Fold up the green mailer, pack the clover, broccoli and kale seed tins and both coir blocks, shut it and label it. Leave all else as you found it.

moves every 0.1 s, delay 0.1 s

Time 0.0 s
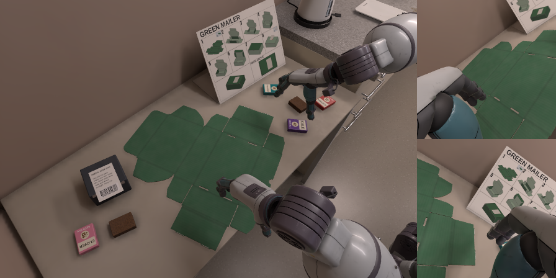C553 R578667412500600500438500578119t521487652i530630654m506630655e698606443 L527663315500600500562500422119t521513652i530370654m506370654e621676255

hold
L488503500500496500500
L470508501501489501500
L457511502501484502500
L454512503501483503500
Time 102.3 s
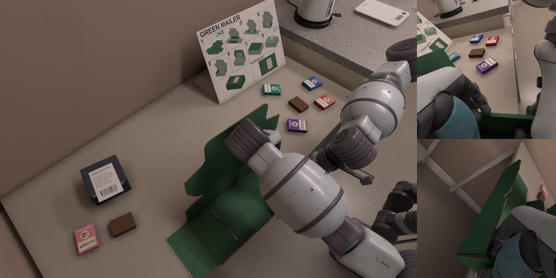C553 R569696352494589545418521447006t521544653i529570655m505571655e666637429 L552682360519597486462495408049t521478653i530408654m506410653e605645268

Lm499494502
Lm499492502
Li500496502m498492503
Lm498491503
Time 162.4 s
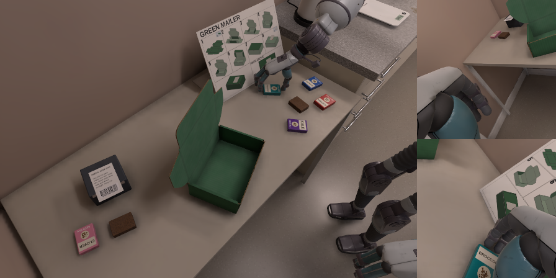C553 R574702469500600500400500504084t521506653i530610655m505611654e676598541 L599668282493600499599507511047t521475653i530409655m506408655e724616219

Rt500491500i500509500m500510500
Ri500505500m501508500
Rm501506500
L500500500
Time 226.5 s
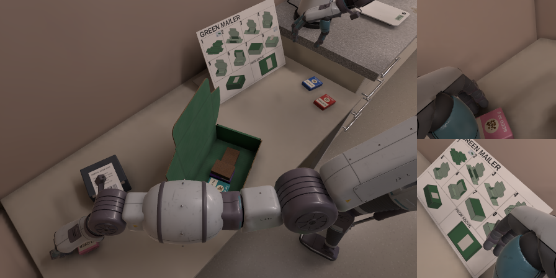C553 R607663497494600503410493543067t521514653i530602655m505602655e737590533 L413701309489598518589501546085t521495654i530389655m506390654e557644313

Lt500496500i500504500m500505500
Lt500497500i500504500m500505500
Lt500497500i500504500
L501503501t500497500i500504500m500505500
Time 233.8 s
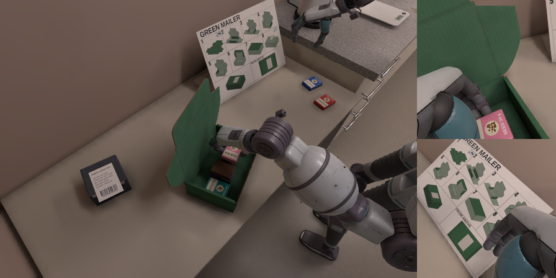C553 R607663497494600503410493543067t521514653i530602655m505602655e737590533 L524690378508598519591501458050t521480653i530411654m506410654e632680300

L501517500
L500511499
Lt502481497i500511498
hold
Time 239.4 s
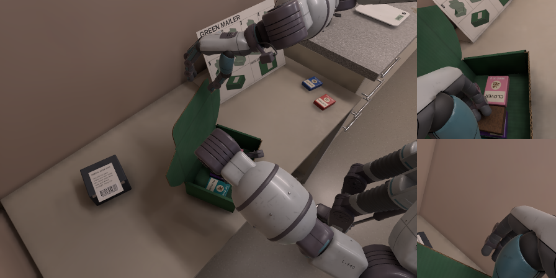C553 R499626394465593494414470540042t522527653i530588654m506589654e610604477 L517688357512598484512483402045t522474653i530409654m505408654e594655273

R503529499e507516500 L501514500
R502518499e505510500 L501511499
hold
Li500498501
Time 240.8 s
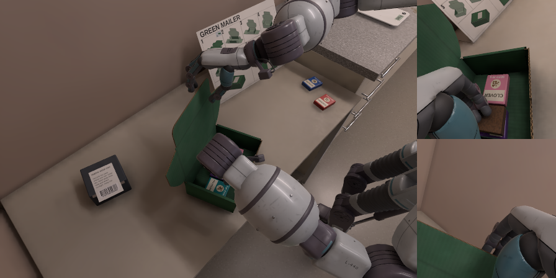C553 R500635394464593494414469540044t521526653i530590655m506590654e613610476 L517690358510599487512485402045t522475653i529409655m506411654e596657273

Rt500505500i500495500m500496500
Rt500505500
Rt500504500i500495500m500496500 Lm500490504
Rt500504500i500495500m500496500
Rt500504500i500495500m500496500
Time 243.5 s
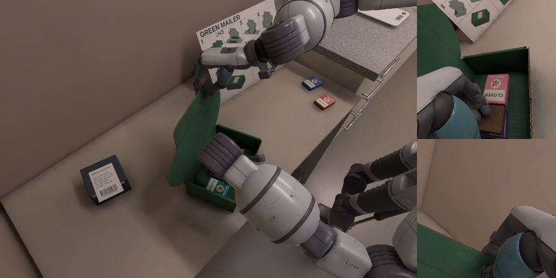C553 R500635394464593494414469540000t521547653i530566655m506566653e613610477 L517690357510599486512485402046t522475653i530409654m506410654e597657273

hold
R504505498503500507500 Lm499483505
R510507495507500515500
R510510495508500518500e509513505
R504513497508500517500e507512503
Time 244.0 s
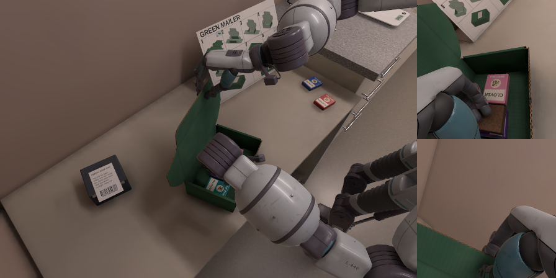C553 R502635393455589498418459539000t522547653i530566655m506567653e615612477 L517690357510599486512485402046t522475653i530409654m506409654e597657273

R499516499508500517500t501515495i500486495m500497499e507514501 L500511500498500497500m500483505
R497520501509500517500e507516499
R496523501509499518500e507517498
R496524500509499518500e507517496
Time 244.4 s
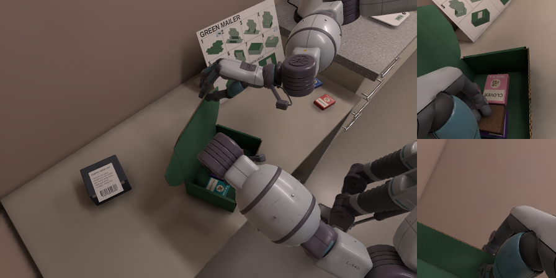C553 R503637393434575508431436533000t522550652i531568656m506568654e617617478 L517690357510599486513485402046t522475653i530409654m505409654e597657273

R496526500508500517500e506517493
R496526500508500517500e505516491 Lm500482505
R495527501508500517500e503516489
R493529502509500517500t501514495e502516486
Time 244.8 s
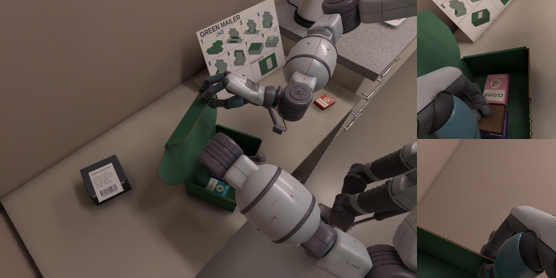C553 R502644393417554516450417524000t522550652i531568656m506569654e620623476 L517690357510599486513485402046t522475653i530409654m506409654e597657273

R491531503508500517500 Lm500482505
R490530503508499516500e504521480
R493523501505499509500e504517486
R497514500
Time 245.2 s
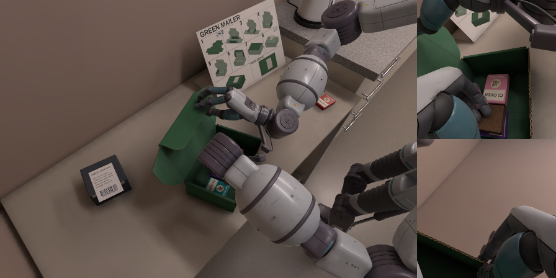C553 R499653395407529521473405513000t522549653i531568656m506570655e620630469 L517690357510599486513485402046t522475653i530409654m506409654e597657273

R499507499500500499500
Lm500481505
Rt501511496i498488496m500494497
Rt500504499i499496499m500498499
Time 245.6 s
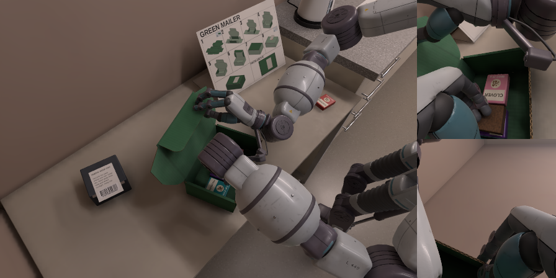C553 R498654395406525522477403511001t522549653i531569656m506571655e621632468 L517690357510599486513485402046t522475653i530409654m506409654e597657273

Rt500499500i501500500m500501500
Ri501500500
R498504499t500499500
Rt500499500i500499499m500500499
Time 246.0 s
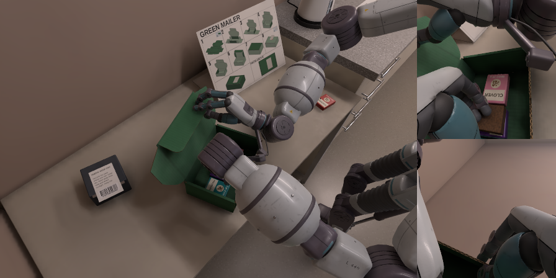C553 R498655395406526522476404511005t522548653i532572657m506574656e621633468 L517690357510599486513485402046t522475653i530409654m506409654e597657273

Rt500497500i500502499m500502499 Lm500481505
Rt500493500i499506498m500505499
Rt500489500i499510497m500508499
Rt500488500i499512496m500511499 Lm499480505
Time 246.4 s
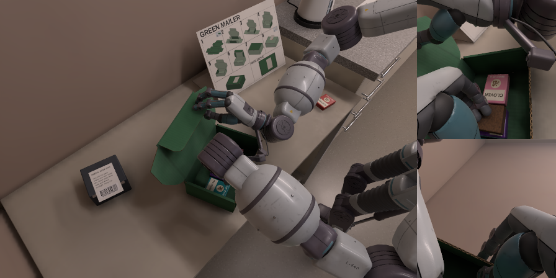C553 R498655395406526521476404511011t521545653i532576657m506578655e621632468 L517690357510599486513485402046t522475653i530409654m506409654e597657273

Rt500487500i498512496m500513498
Rt500488501i497513497m500514499
Ri498510498m500511499
Ri499505500
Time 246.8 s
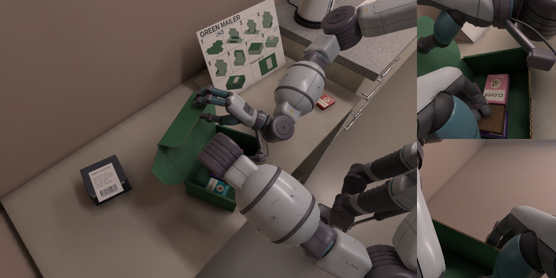C553 R498655394406526521476404511043t521530653i530593652m506593653e621632468 L517690357510599486513485402046t522475653i530409654m506409654e597657273

Rt500498500i500499501m500499501
Ri500496501m500494501
R500501500i500503502m500501501
R511495498t501515497i501493501m500498499 Lm500480505
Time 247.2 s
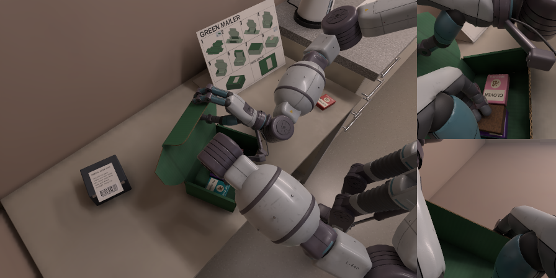C553 R498655395406526521476404511053t521526654i529599652m506598654e621632468 L517690357510599486513485402046t522475653i530409654m506409654e597657273

R522487495t502528493i501484500m500494499
R528482494t503535489i501477497m500490498e507497515
R528482494500500499500t502521493i500482497m500490498e506496514
R526484495499500496500t498475506i500506502m500498501e507497514
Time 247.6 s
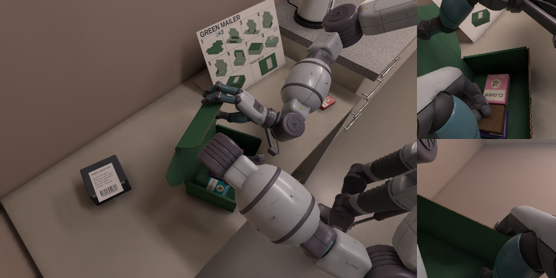C553 R507650393406527521475404511018t523551648i530585653m506592653e624632472 L517690357510599486513485402046t522475653i530409654m506409654e597657273

R524489498497501493500t497466509e508500513
R520492501495502489500t498469506i500512503e508500512
R517495502494502485500t500489501i500503501e508501511
R516496503494502483500t500498500e508501509
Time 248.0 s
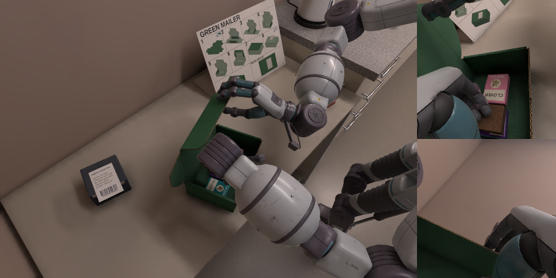C553 R518645392409537521466407516043t521527653i530590655m506590654e627631478 L517690357510599487513485402046t522475653i530409654m506409655e597657273

R516498503494502482500e507501508
R516498504494502482500e505500506
R516498504494502482500t500501500e504500505 Lm499480504
R516498504494503482500i500499499e503501503
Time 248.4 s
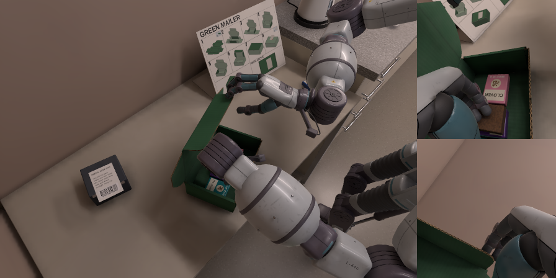C553 R526644393422560519445420525045t521525653i530591655m506591654e630632482 L517690357510599487513485402046t522475653i530409654m506409655e597657273

R515498504494503482500e502501502
R512499507493502482500e503500504
R509500512493501483500e504499507
R505501518492501483500e507498511
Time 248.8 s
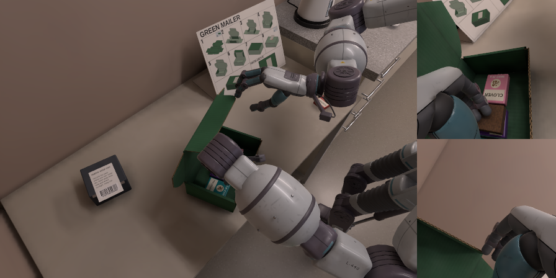C553 R534643394440579514428439533045t521526653i530591654m506591654e631632483 L517690357510599487513485402046t522475653i530409654m506408654e597657273

R501502522491500484500e510497514
R496502528489500484500e513495518
R493504533489499485500e515495521
R491504536488499485500e516494522
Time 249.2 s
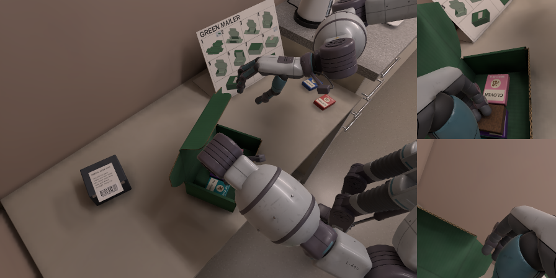C553 R536644403460592503416463540044t521526653i530590654m506591654e635630489 L517690357510599487513485402046t522475653i530409654m506408654e597657273

R490505536488499486500e516494520
R488504534487499487500
R486506532486499489500 Lm499481505
R484507529485499492500
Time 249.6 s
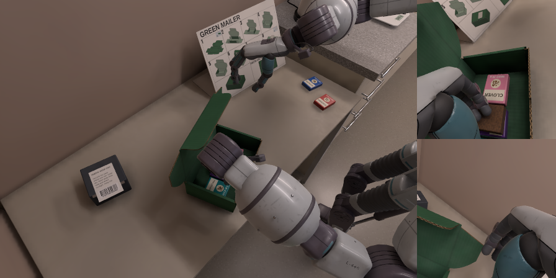C553 R534646417480597485411488543044t521526653i530590654m506591654e642628497 L517690357510599486513485402046t522475653i530409654m506408654e597657273

R481508526484500495500
R477509522483501497500e512507505 Lm500481505
R475510520482502499500e511509502
R474511518482502501500e511512499
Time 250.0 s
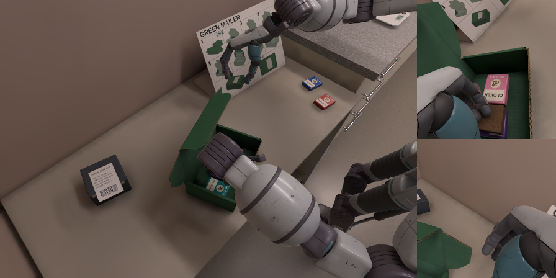C553 R527648427488592463410506543044t521526653i530590654m506591654e647630500 L517690357510599486513485402046t522475653i530409654m505408654e597657273

R475510516482502502500
R483507510489501502500
R493504504496501501500
hold
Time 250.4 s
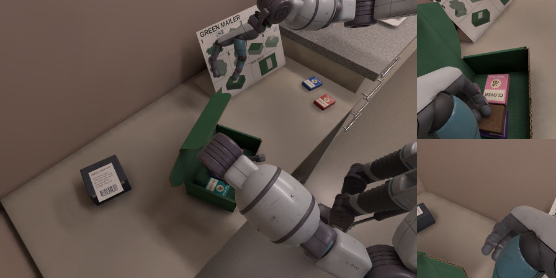C553 R518651432487581443410515542044t521526653i530590654m506591654e650634500 L517690357510599486513485402046t522475653i530409654m506409654e597657273

hold
R498502499500500500500
R498502500
R496506492500499501500t500503500i500498500m500497500
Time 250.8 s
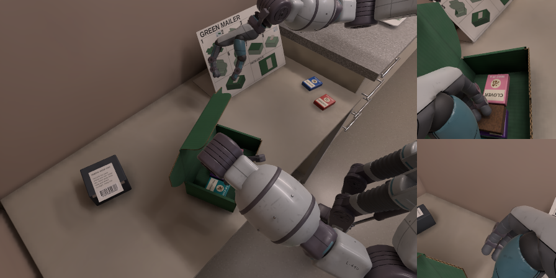C553 R518651432486581443411514543044t521526653i530590654m506591654e651634499 L517690357510599487513485402046t522475653i530409654m506408654e597657273

R493514478502498503500t500504500i500499500m500499500
R491519470502498504500t501514497i500492499m500496499
R490518472t500501500i500499500m500498500
R489515477t500505499i500498500m500498500
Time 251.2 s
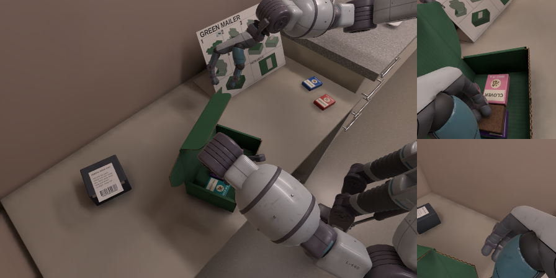C553 R516655425484581444409510541037t522531653i530587654m506589654e649637495 L517690357510599486513485402046t522475653i530409654m506408654e597657273

R489514479t501512497i500492498m500495499 Lm499481505
R492512483t500499500i500500501m500500501e492503489
R495507491t499493502m500501501
R497502498
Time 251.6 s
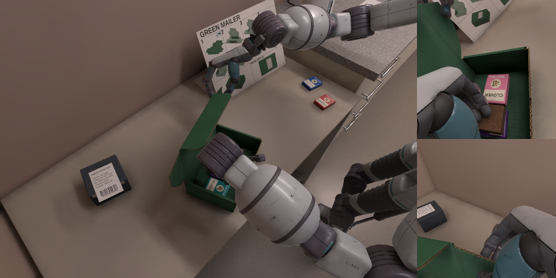C553 R513661416484581444409510541022t522540651i530581653m506584654e645640489 L517690357510599486513485402046t522475653i530409654m506409654e597657273

Ri500502500
Rt500498500
hold
Rt500504500i500498500m500498500
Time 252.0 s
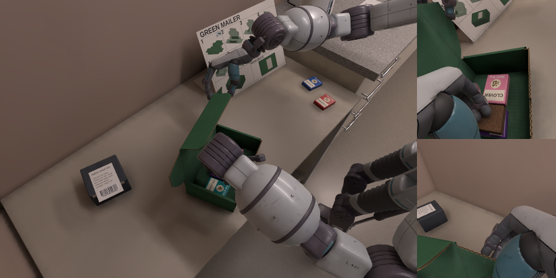C553 R513661415484581444409510541037t521530653i530586655m506587655e645640489 L517690357510599486513485402046t522475653i530409654m506408655e597657273

Rt500506500i500495500m500495500
Rm500494500
Rt500505500i500495500m500494500
Rt500504500i500495500m500494500
Rt500504500i500495500m500494500
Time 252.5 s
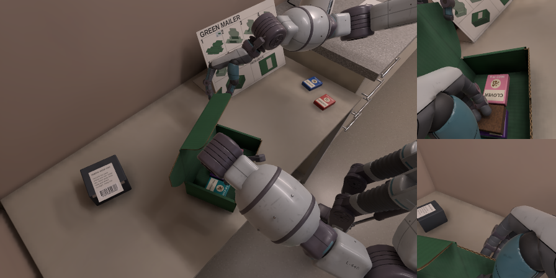C553 R513661415484581444409510541025t521536653i530581655m506581655e645640489 L517690357510599487513485402046t522475653i530409654m506408655e597657273

Rt500504500i500495500m500494500
Rt500505500i500495500m500494500
Rt500505500i500495500m500494500
Rt500505500i500495500m500494500 Lm500481504
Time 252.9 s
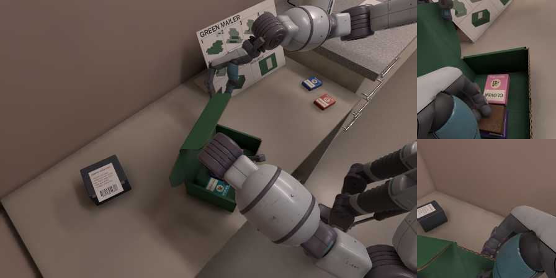C553 R513661415484581444409510541013t521541653i530575655m506573655e645640489 L517690357510599487513485402046t522475653i530409654m506408655e597657273

Rt500505500i500494500m500494500
Rt500505500i500494500m500495500
Rt500503500i500494500m500499500
Rt500505498i500498498m500498498
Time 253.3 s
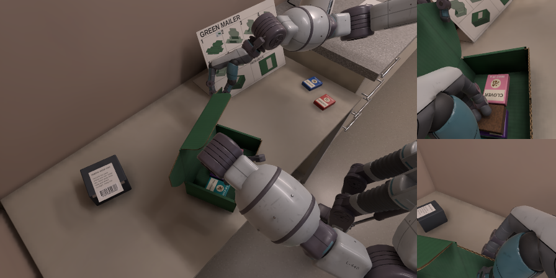C553 R513661415484581444409510541002t521546654i530568655m506567655e645640489 L517690357510599487513485402046t522475653i530409654m506408654e597657273

Rt501510496i500496497m500496497
Rt501514495i500493496m500494497
hold
R499501500500501500500 Lm500482505
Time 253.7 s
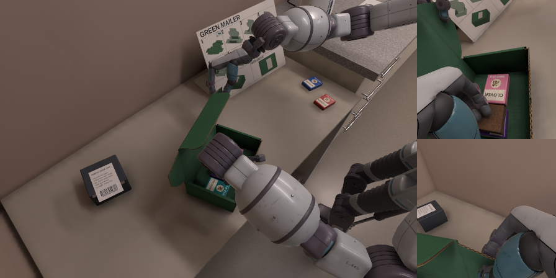C553 R513661415484581444409510541000t522548653i530567654m506567655e645640489 L517690357510599487513485402046t522475653i530409654m506408654e597657273

R502501499500507500500
R505501497500513499500
R506501495501516499500
R506501494501517499500 Lm499481505
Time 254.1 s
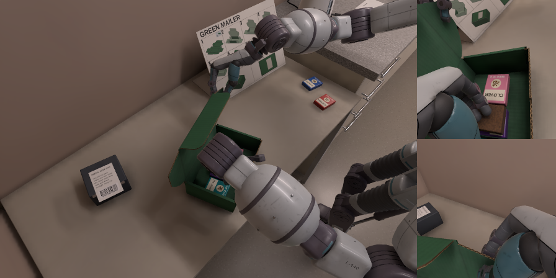C553 R514661415479581446413510549000t521548653i530566654m505567655e646643487 L517690357510599487513485402046t522475653i530409654m506409654e597657273

R506501494500517500500
R506501492500517500500e498512483
R506501491501517499500
R505501489501517499500
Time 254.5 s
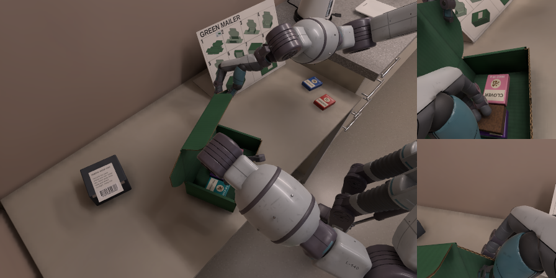C553 R516661413466582453428510569000t521548653i530566654m505567655e647649480 L517690358510599486513485402046t522475653i530409654m506409654e597657273

R505500485501517499500
R505500482501517499500m501493496
R503500477500517500500
R500500475500515500500e484505467
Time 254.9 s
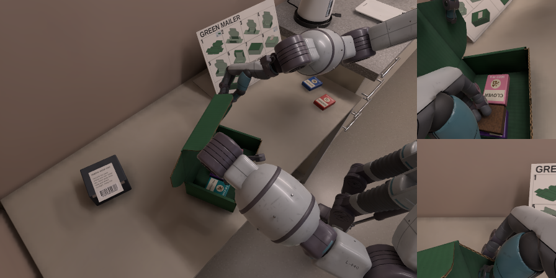C553 R519661409456582464447509585000t521548653i530567654m505567655e644653470 L517690358510599486513485402046t522475653i530409654m506409654e597657273

R499500481501509499500
R498501490501503499500m500497500
hold
hold
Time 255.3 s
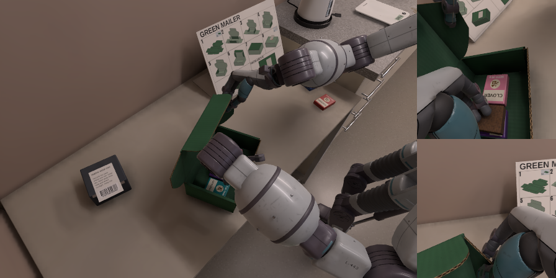C553 R519661404451582472462509592000t523548653i530571655m506564653e640655461 L516690357510599486513485402046t522475653i530409654m505409654e596657273

R498501495t500509497i500491497m500498499 Lm501480505
Rt500503499i500497499m500499499
Rt500499500i500501500m500501500 Lm501479505
hold
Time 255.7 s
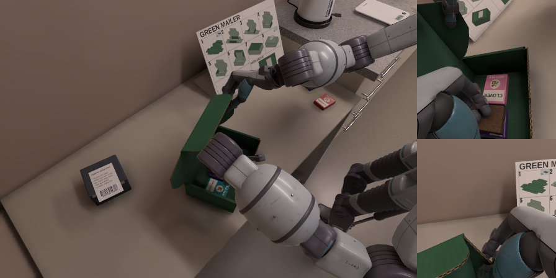C553 R519661404451583472462509592000t523548653i530572655m506564654e640655461 L516690357510599486513485402046t522475653i530409654m505409654e597657273

Rt499499500m500501500
Rt500499500i500500499m500501500
Rt500497500i500501500m500503500
Rt499492500i500505499m500509500
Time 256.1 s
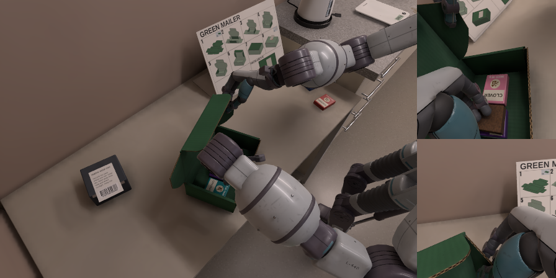C553 R519660403451582471461509592004t523546653i530575655m506566654e640655461 L516690357509599486513485402046t522475653i530409654m506409654e597657273

Rt499490500i500508499m500513500
Rt499488500i500511498m500514500
Rt499488500i500513498m500513500
Rt500492500i500511499m500509500
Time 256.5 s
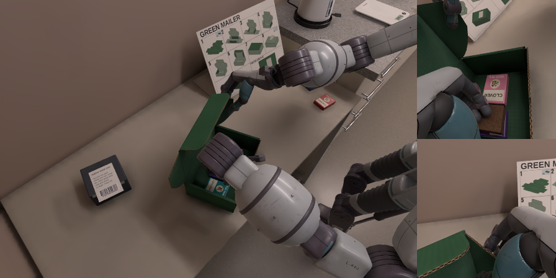C553 R519660403451582471461509592025t522536653i530584654m506579654e640655461 L516690357509599486513485402046t522475653i530409654m506409654e597657273

Rt500496500i500506500m500506500
Ri500497501m500504500 Lm501479504
Ri500494501
Rm501500500
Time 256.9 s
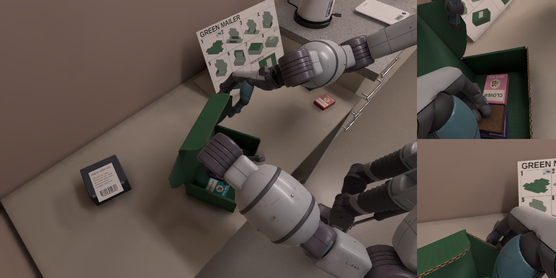C553 R519661403452583471461509591042t521529653i530593653m505590654e640655461 L516690357509599486513485402046t522475653i530409654m506409654e597657273

R500501499m501498500
R508501494500498500500i500497500m500497500 Lm501479505
R516502488500496500500i500496500
R514501485500491500500e508503507 Lm501479505
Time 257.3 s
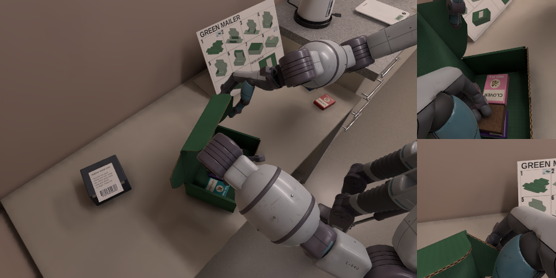C553 R521661402452583470460509591041t521529653i530590654m506589654e640655461 L516690357510599486513485402046t522475653i530409654m506409654e597657273

R506500484499487499500i500494500e503498510
R496500487498484498500e498493511
R489500489497483497500i501492499e495490511
R484498493496483495500i501493499
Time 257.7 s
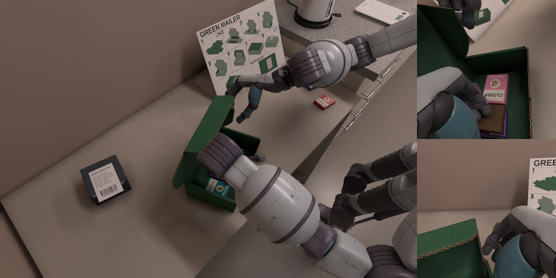C553 R525660396458583463445510583040t521529653i529590655m506588654e642655464 L516690357509599486513485402046t522475653i530409654m506408654e597657273

R482498495496485494500 Lm501480505
R487498498497490496500
Ri501500500
Ri500502500 Lm500480505
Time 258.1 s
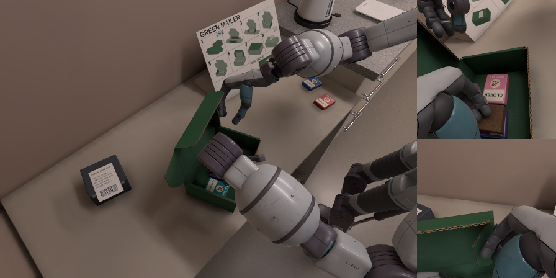C553 R519660393473583452431518570036t521529653i530583654m506588654e638650467 L516690357509599486513485402046t522475653i530409654m506408654e597657273

hold
Ri500503500
Ri500503500
Ri500504500
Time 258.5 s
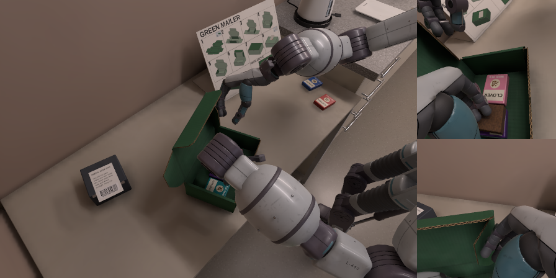C553 R520659393473583451430518569037t521529653i530584654m506588654e638650467 L516690357509599486513485402046t522475653i530409654m506408654e597657273

R504503506501498502500
R516506517502495506500i500503501
R520508527502490507500e534504537
R511507532501486505500i500502501e528494541
